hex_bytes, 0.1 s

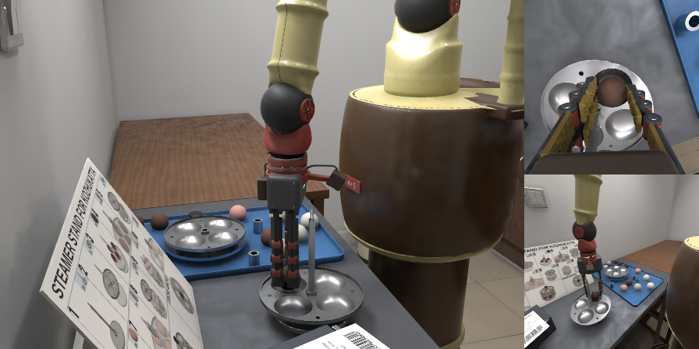R 35 425 779, 0 100 0, 20 0 98, 39. Camera 490, -1 31 95, 100 2 0

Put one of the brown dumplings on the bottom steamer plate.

8027FD81080080080099B
